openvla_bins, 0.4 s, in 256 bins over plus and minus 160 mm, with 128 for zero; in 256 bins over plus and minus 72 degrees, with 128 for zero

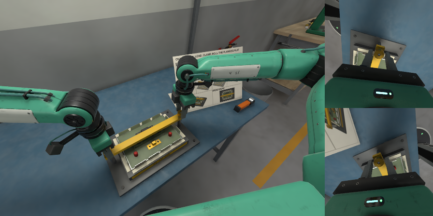R 82 18 577, 0 71 71, 35 66 -66, 38. L -192 147 449, -1 71 71, -63 -55 55, 38. Base. Head -10 45. Camera 1396, 0 -70 -71

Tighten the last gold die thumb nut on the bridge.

128 129 130 128 113 113 88 127 128 129 128 112 111 88 128 128 128 128 128
